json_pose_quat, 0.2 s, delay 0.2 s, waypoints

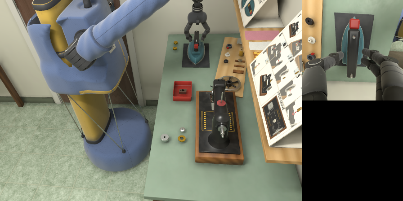R 600 238 907, 0 0 -100, -100 -6 0, 51, tips 0 -37 176, 15 36 178, -15 36 178. Base. Camera 702 -1211 1801, -21 68 -70, 97 21 -9
{"arm": {"position": [0.600, 0.238, 0.907], "rotation": [0.000, 0.729, -0.684, 0.000], "gripper": 0.051, "thumb": [0.000, -0.037, 0.176], "index": [0.015, 0.036, 0.178], "middle": [-0.015, 0.036, 0.178]}, "base": [0.000, 0.000, 0.000]}

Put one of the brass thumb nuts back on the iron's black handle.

{"arm": {"position": [0.600, 0.238, 0.909], "rotation": [-0.002, 0.729, -0.684, -0.003], "gripper": 0.054, "thumb": [0.000, -0.039, 0.176], "index": [0.015, 0.038, 0.178], "middle": [-0.015, 0.038, 0.178]}}
